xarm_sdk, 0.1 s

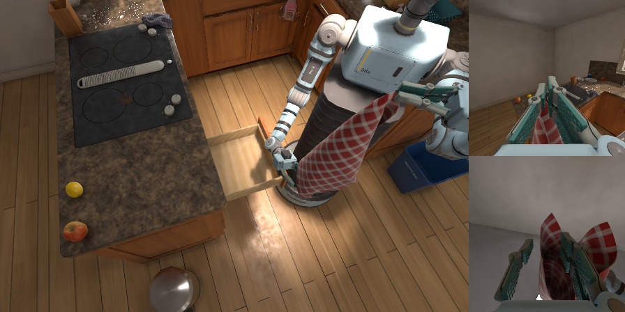R 511 -98 1062, 65 66 38, -65 74 -18, 50. L 465 -5 1560, 18 -98 0, -98 -18 0, 2. Camera 923 -159 1970, -39 -20 -90, -45 89 0
right.set_servo_cartesian([510.8, -98.2, 1061.6, -25.5, 65.0, 17.9])
right.set_gripper_position(352)
left.set_servo_cartesian([465.2, -4.6, 1560.0, -178.6, -89.9, -81.3])
left.set_gripper_position(17)

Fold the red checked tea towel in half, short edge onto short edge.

right.set_servo_cartesian([520.8, -86.5, 1070.9, -25.7, 65.2, 17.8])
left.set_servo_cartesian([465.0, -4.5, 1560.3, -170.1, -89.9, -89.9])
left.set_gripper_position(2)
